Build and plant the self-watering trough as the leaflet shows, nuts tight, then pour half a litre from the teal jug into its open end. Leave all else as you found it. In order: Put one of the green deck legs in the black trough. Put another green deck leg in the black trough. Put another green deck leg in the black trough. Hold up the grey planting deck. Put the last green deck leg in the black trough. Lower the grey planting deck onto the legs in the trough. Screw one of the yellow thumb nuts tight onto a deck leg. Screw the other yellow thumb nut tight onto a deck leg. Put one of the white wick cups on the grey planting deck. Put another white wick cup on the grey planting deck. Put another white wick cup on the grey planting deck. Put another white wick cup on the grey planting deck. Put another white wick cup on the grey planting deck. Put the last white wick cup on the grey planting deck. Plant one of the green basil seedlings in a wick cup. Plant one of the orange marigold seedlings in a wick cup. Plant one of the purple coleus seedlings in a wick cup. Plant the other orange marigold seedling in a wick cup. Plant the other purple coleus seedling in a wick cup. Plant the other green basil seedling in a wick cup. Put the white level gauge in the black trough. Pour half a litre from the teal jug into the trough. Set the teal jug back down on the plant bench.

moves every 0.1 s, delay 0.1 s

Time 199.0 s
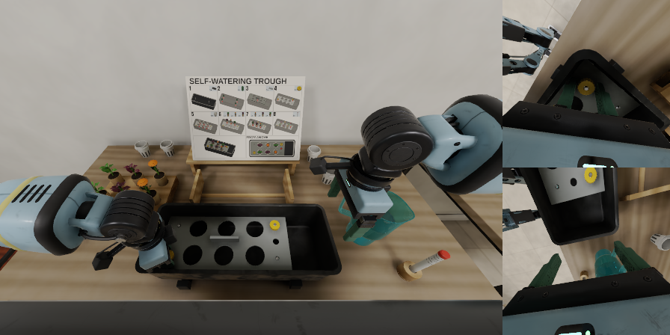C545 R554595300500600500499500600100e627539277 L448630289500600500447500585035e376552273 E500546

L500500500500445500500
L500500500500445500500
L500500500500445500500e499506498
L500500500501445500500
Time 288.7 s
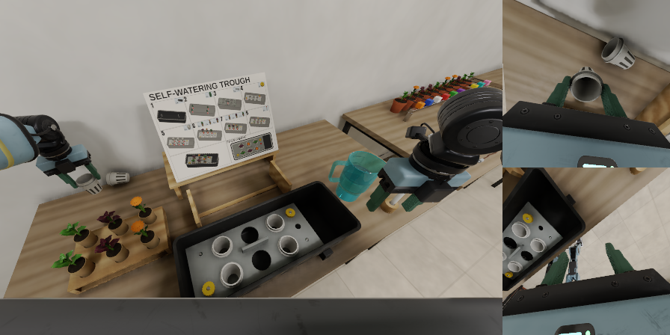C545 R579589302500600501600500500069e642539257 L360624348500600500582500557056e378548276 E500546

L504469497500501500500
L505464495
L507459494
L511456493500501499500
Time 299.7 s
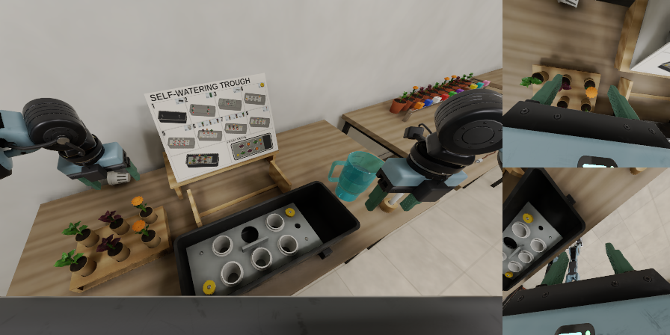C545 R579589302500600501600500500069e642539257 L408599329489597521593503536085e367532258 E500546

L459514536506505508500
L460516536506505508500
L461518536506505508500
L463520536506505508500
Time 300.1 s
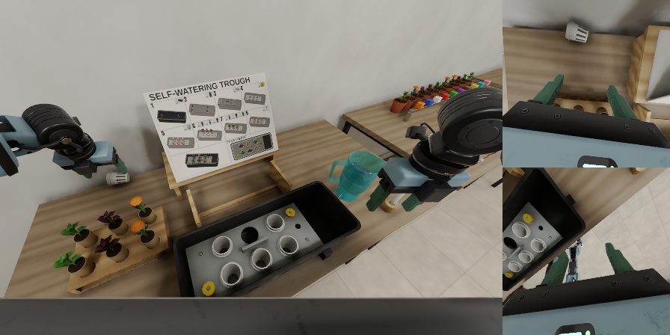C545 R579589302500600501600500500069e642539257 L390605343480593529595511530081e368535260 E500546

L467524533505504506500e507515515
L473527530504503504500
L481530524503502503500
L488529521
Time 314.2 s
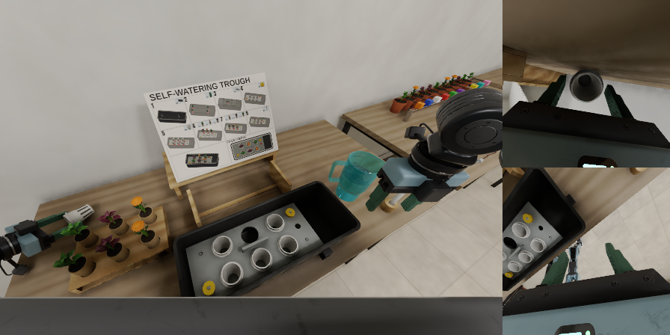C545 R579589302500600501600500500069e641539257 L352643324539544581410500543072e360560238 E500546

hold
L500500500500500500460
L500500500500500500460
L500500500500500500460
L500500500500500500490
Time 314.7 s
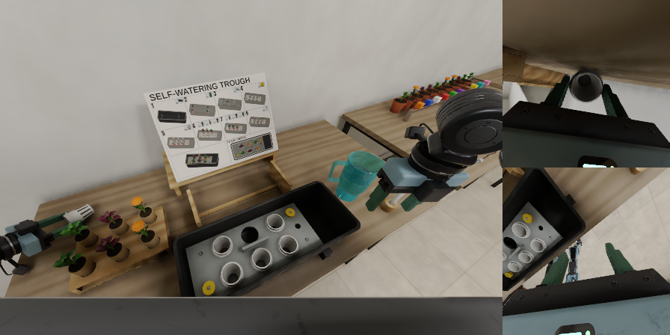C545 R579589302500600501600500500069e642539257 L352643324539544581410500543057e360560238 E500546

L500500500500500500490
L500500500500500500490
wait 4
L500492500
L500485499
L500480499
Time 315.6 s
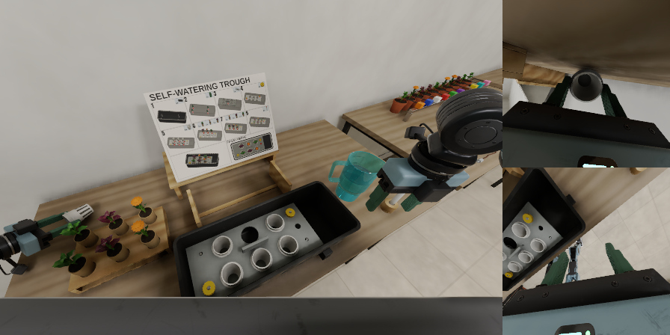C545 R579589302500600500600500500069e642539257 L352640324539544581410500543056e360559237 E500546

L500480500
L500483501
L500487501
L499492500
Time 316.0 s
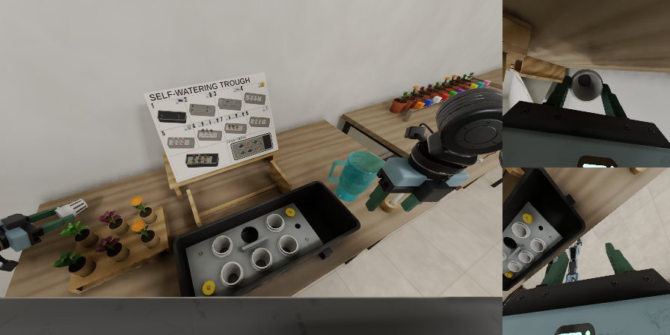C545 R579589302500600501600500500069e641539257 L352633324539545581410500543056e358555232 E500546

hold
L500500500
hold
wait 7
L501494499497501502500
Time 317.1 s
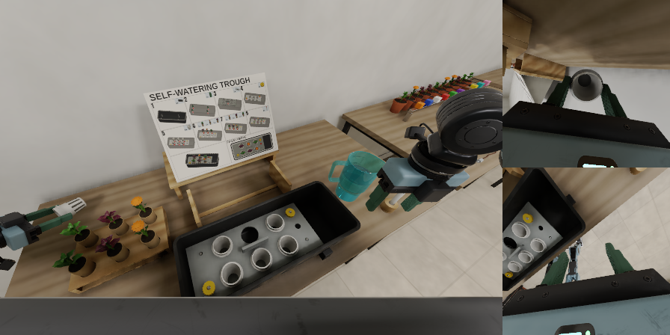C545 R579589302500600501600500500069e641539257 L352632324539544581410500543056e358554231 E500546

L502488499494503504500
L502481498492504505500
L502478498491505506500
L502476498490505507500
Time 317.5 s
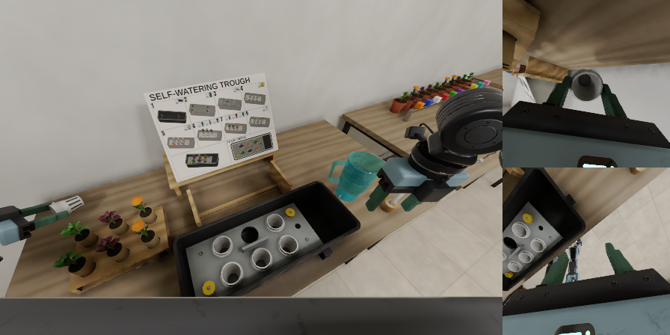C545 R579589302500600501600500500069e642539257 L353626323539554575412499547056e357551227 E500546

L503476498489506507500
L503474497488506507500
L502471497487506508500
L503470498486507509500
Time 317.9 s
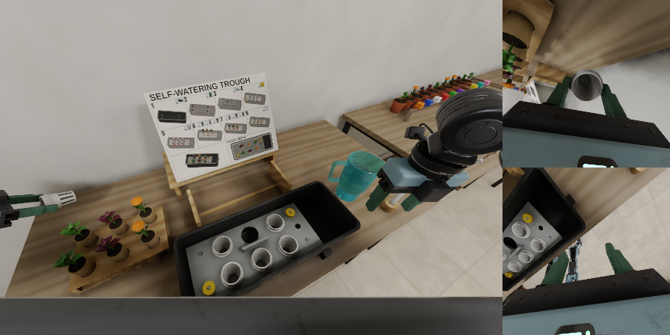C545 R579589302500600501600500500069e642539257 L354616323539567563416498554056e357548222 E500546

L506472497487508510500
L510475497488510510500
L516479497490512510500
L522484499492513509500
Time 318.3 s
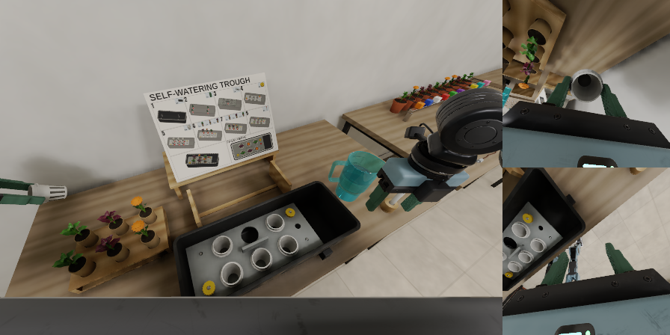C545 R579589302500600501600500500069e641539257 L357603321534584542425498566056e357547223 E500546

L527490499495515509500
L530493499496516509500
L530495498497516508500
L531495498497516508500
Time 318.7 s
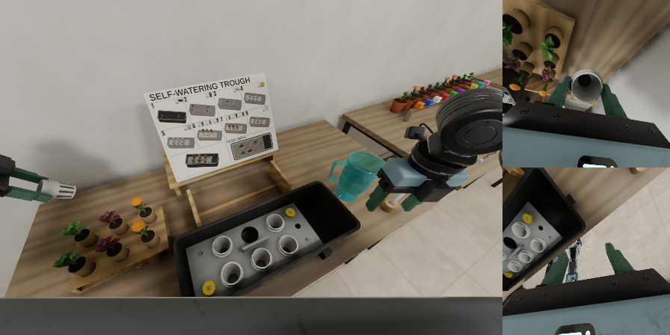C545 R579589302500600501600500500069e641539257 L369599321530591529441494581056e357546227 E500546

L531496499497516508500
L531495500497516508500
L531495499497516508500
L531495498497516508500
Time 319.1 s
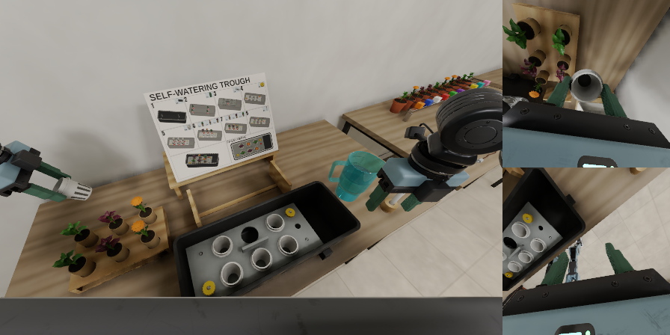C545 R579589302500600501600500500069e641539257 L382597320524595518463492593056e358547233 E500546

L531495498497516508500
L531496499497516508500e505496522
L530496500497516508500
L530495500497516508500
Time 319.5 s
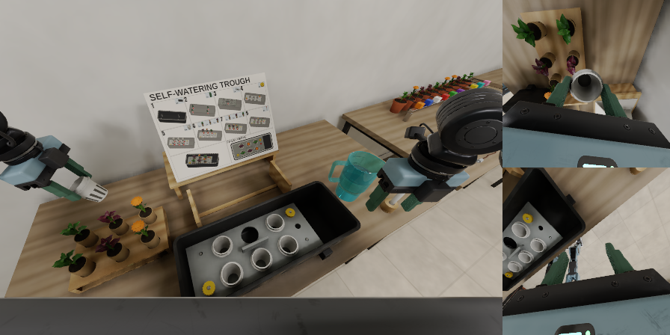C545 R579589302500600501600500500069e642539257 L393595320516598510484492598056e359546241 E500546

L530496500496516508500
L531496499497516508500
L535497498498517507500
L539499496499517506500e512494526
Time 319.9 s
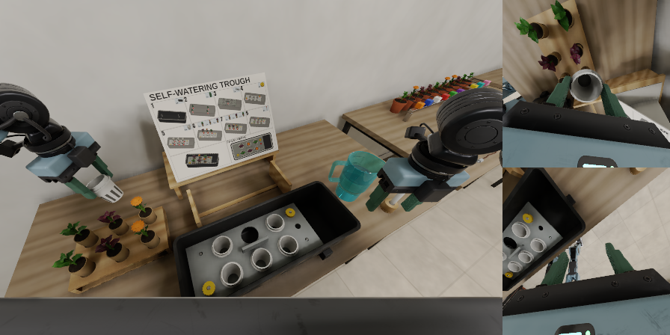C545 R579589302500600501600500500069e642539257 L408593319505600503512497599056e363545252 E500546

L544501496501516506500
L548503495502516505500
L550504494502515504500
L550504492502514504500
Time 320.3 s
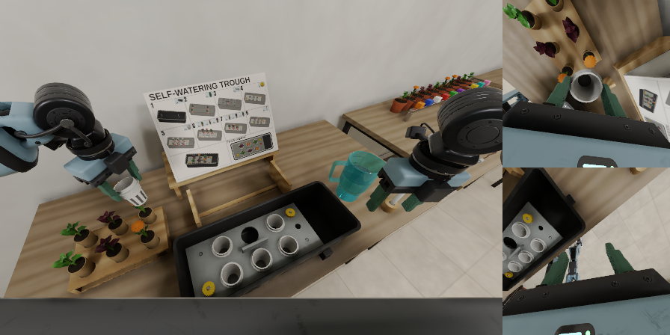C545 R579589302500600501600500500069e642539257 L428593317497600504536498593056e369543264 E500546

L550503491503514503500e525496532
L550503492503515503500
L550504492503515503500
L549504491502514503500
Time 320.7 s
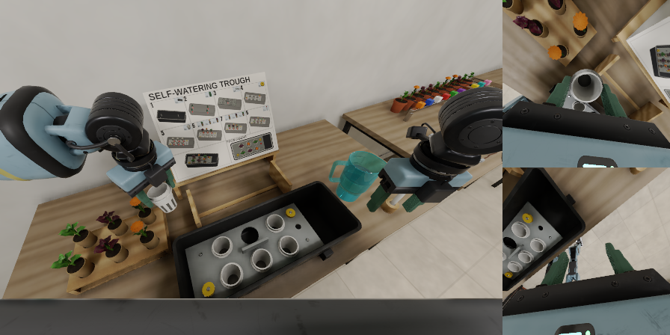C545 R579588301500600500600500500069e642539256 L449594313492599509555497583056e380542278 E500546

L548504491502514503500
L548503491503514503500
L550503492503515503500e547495527
L551504493503514503500
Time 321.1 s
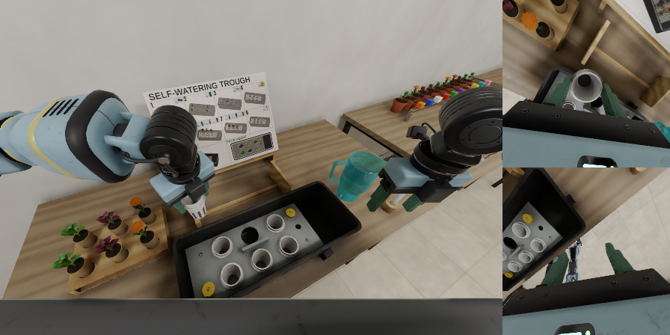C545 R579588301500600501600500500069e642539256 L470596310490598515572497570056e397541291 E500546

L551504493503514503500
L549507492503514503500
L545512493503513503500
L537518494502511502500
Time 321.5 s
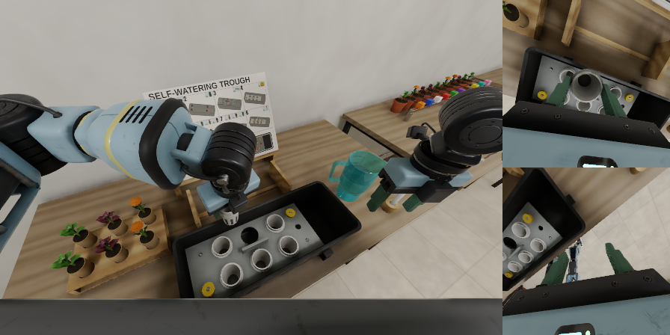C545 R579588301500600501600500500069e642539256 L492599306488597521585499553056e419540301 E500546

L525525496501508502500
L513529498501505501500
L505528499
L501524499
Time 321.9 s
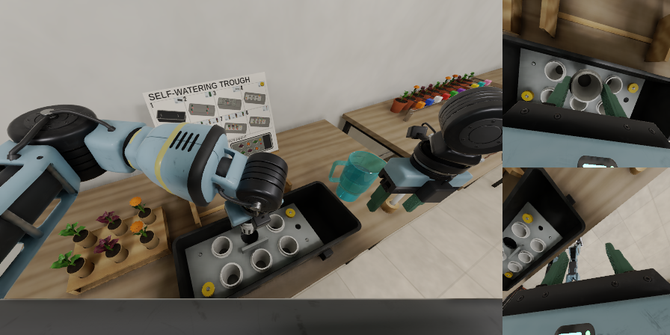C545 R579588301500600501600500500069e641539256 L501608305488596524590500544056e432546303 E500546

L500520500
L499514500
hold
L500502500
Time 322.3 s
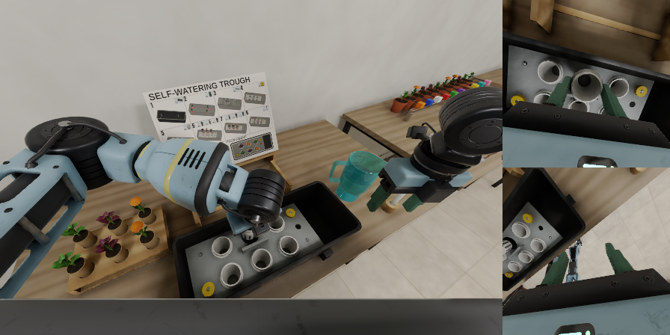C545 R579588301500600501600500500069e642539256 L501617305488596524590500544056e432551303 E500546

L500500500
hold
hold
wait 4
L501507501
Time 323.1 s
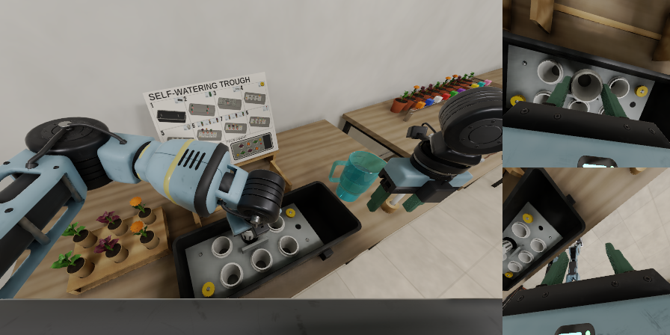C545 R579588301500600501600500500069e642539256 L501617305488596524590500544056e432551303 E500546

L501515502
L501520501
L501520500
L500519500
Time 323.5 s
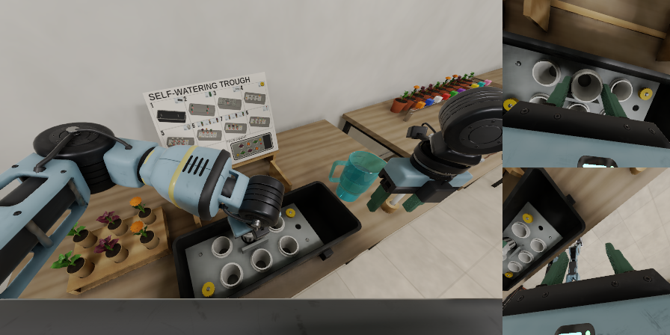C545 R579588301500600501600500500069e642539256 L501622305488596524590500544056e433554303 E500546

L500517500
L500513500
L500509500
L501505500
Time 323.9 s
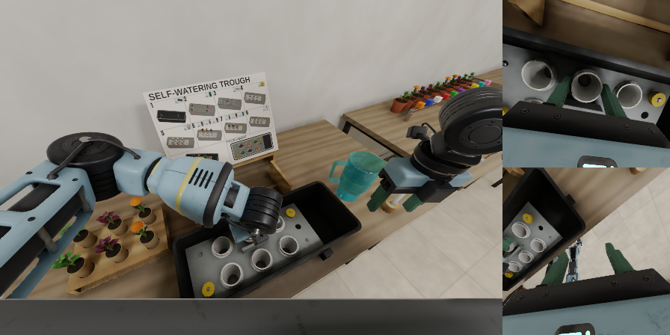C545 R579588301500600501600500500069e642539256 L501629305488596524590500544056e434558303 E500546

hold
hold
L500500500500500500514
L500500500500500500511
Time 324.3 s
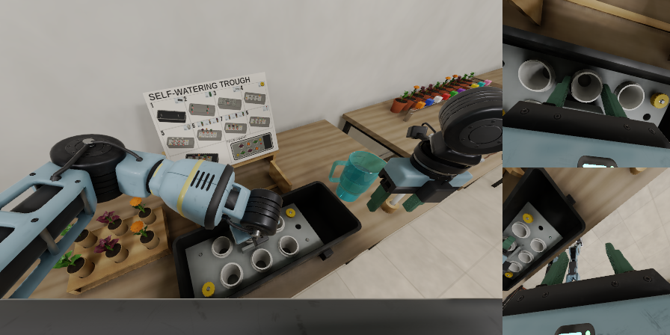C545 R579588301500600501600500500069e642539256 L502631306488596524590500544056e434559303 E500546

hold
hold
hold
hold
L500491500
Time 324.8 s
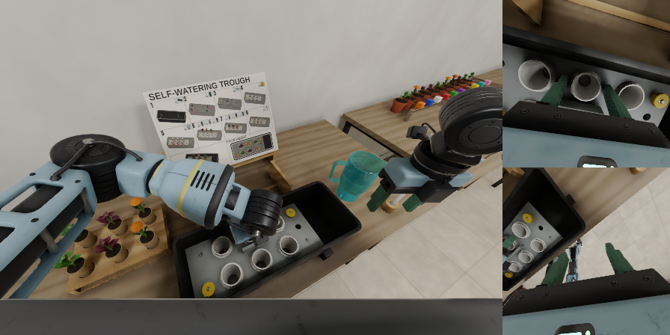C545 R579588301500600501600500500069e642539256 L502631305488596524590500544067e434559303 E500546

L500481500
L499473500
L498471500
L500471501
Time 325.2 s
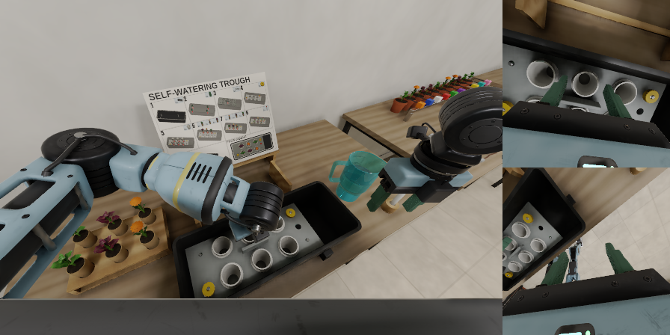C545 R579588301500600501600500500069e642539256 L501624305488596524590500544067e433555303 E500546

L500475502
L500480501
L500485500
L500492501
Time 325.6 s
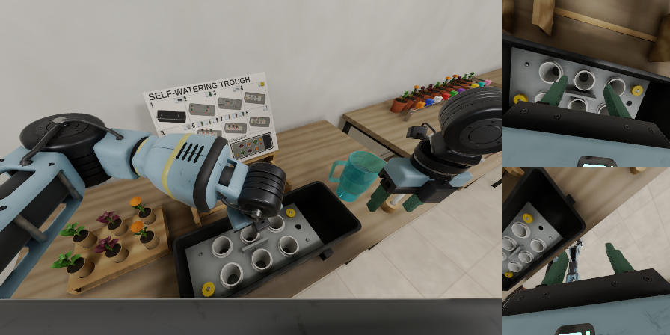C545 R579588301500600501600500500069e642539256 L501613306488596524590500544067e432549303 E500546

hold
L500500500
hold
hold
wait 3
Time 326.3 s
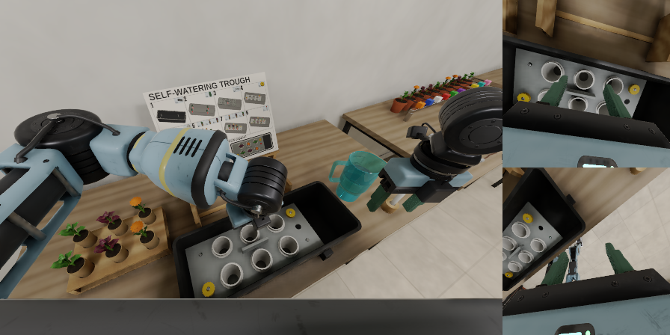C545 R579588301500600501600500500069e642539256 L501611306488596524590500544067e432547303 E500546

hold
L494497500499497499500
L488494500498494498500
L483490500497491498500
L478489500496490498500
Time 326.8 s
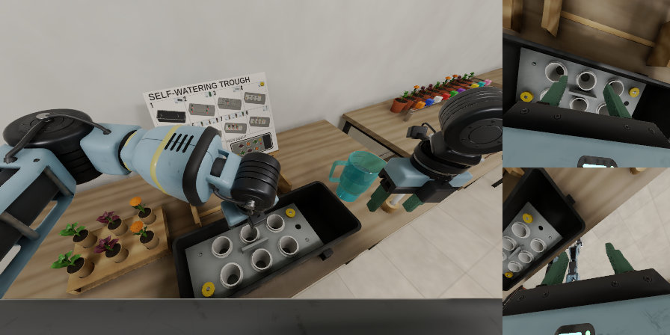C545 R579588301500600501600500500069e642539256 L498609306489597522587499549067e429547303 E500546

L473487501496488498500
L469486501496486497503e466492491
L466487500496484497500
L463490500497484497495
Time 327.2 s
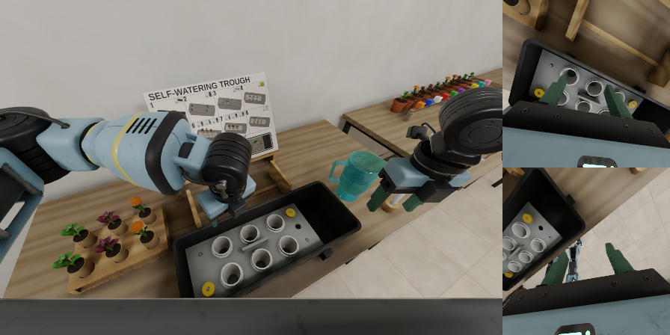C545 R579588301500600501600500500069e642539256 L488604306489598515578499563070e417545301 E500546

L460494499498484498500
L458495498499484498500
L457497498499484498500
L456499497499484498500
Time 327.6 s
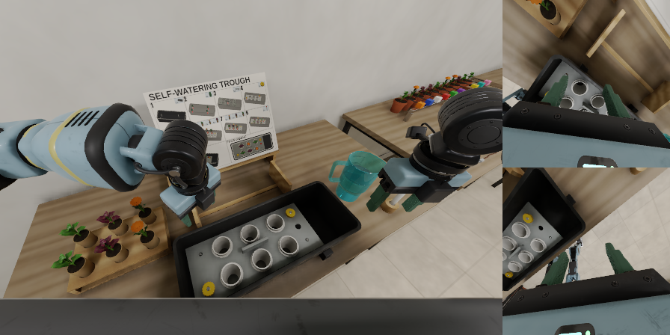C545 R579589301500600501600500500069e642539256 L469601306490599509558498581065e400544293 E500546

L456499498499484498500
L456499498500484499500e463498468
L455499499500483499503
L455499500500483498500
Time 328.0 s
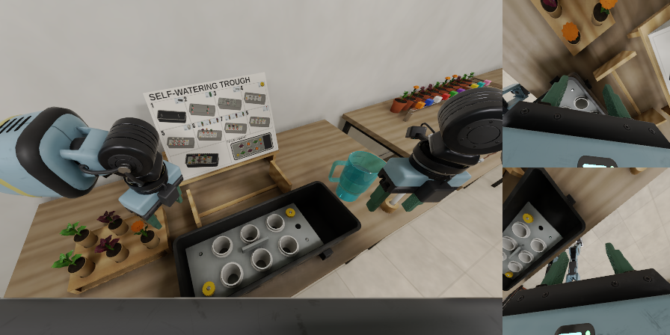C545 R579589301500600501600500500069e642539257 L452601305492599506540497592065e382545281 E500546

L455501499499484498496
L456500499499484498495
L455500499499484499500
L455500499500484499500
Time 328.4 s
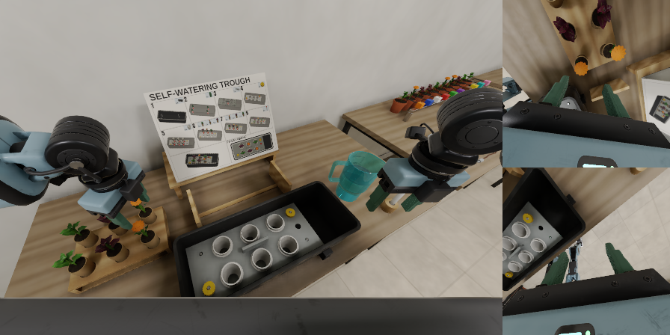C545 R579589302500600501600500500069e642539257 L430600305494600504513497599063e369546265 E500546

L456500499500484498500
L457500500500484498500
L456500500500483499500
L455499498499483499500
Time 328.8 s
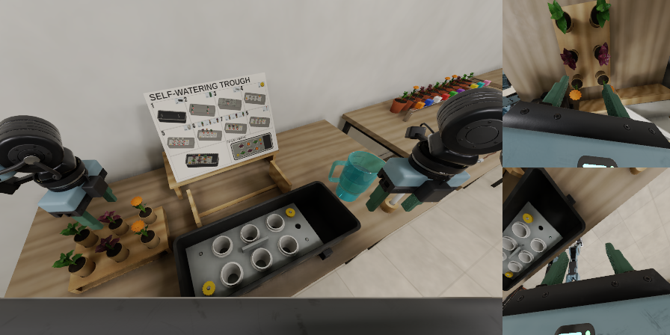C545 R579589302500600501600500500069e642539257 L414601304496600502492497600063e362546249 E500546

L456499497499484498500
L457500497500485498503
L459502498500485499500
L463505499500486499497
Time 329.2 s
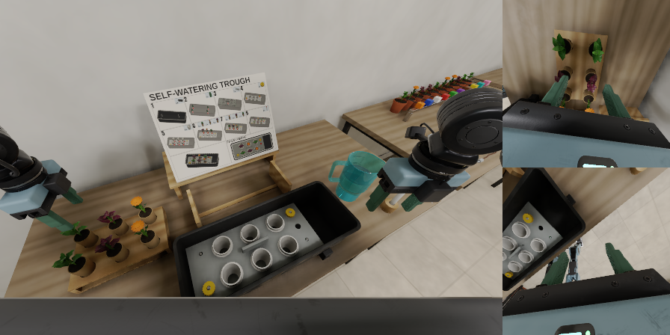C545 R579589302500600501600500500069e642539257 L392600303498600501465499594066e358546236 E500546

L470513500500489499500
L477521500500492499500
L487525499
L496524499
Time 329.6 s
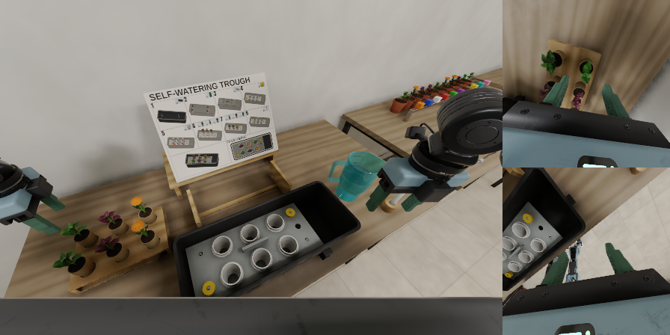C545 R579589302500600501600500500069e642539257 L381607303500600500452500588062e357547230 E500546

L501520499
L502515500
L501509500
hold
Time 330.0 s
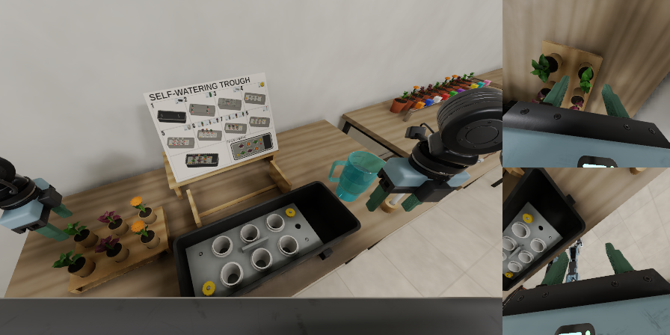C545 R579589302500600501600500500069e642539257 L381615303500600500452500588062e357548230 E500546

hold
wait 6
L500508500500499500503
L500517501500499500495
L501524500
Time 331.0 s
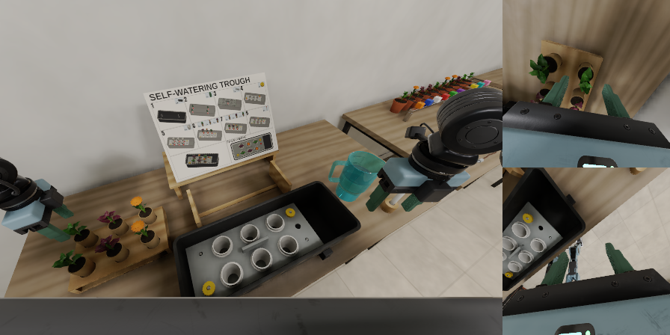C545 R579589302500600501600500500069e641539257 L381616303500600500451500587065e357548230 E500546

L501525500500500500491
L501524500
L500521501
L500516501
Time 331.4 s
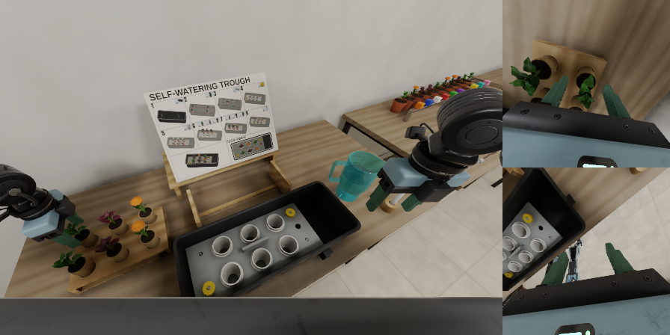C545 R579589302500600501600500500069e642539257 L381627303500600500451500587065e358550232 E500546

L500512500
L500506500
hold
hold
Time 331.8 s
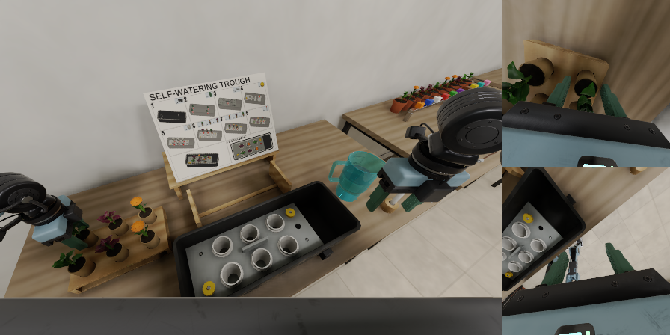C545 R579589302500600501600500500069e642539257 L381632303500600500451500587056e358551234 E500546

L500500500500500500494
hold
L500500500500500500494
hold
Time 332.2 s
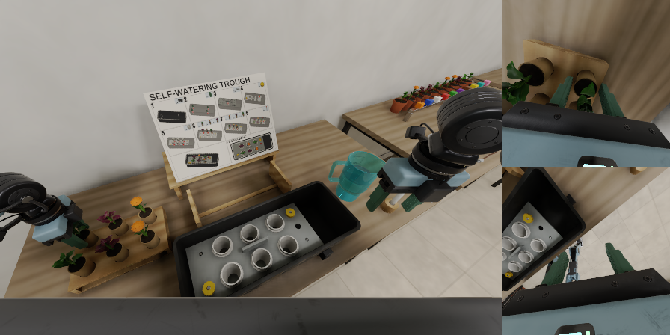C545 R579589302500600501600500500069e642539257 L381632303500600500451500587046e358551234 E500546

L500500500500500500494
hold
L500500500500500500494
hold
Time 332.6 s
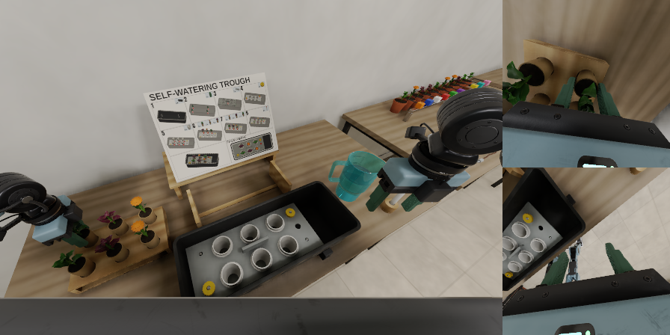C545 R579589302500600501600500500069e642539257 L381632303500600500451500587040e358551234 E500546

L500500500500500500494
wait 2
L500495500
L500489500
L501482501
L501477501
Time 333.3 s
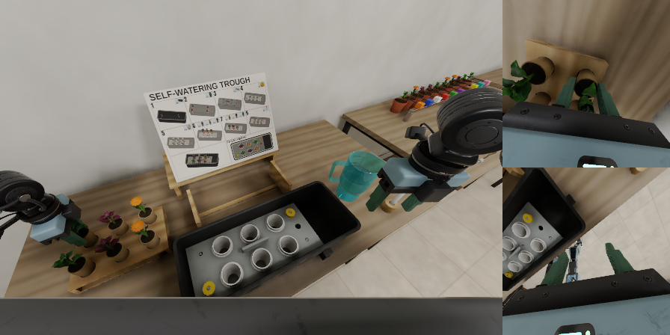C545 R579589302500600501600500500069e642539257 L381630303500600500451500587039e358550233 E500546

L500472501
L499469501
L500465501
L500463500
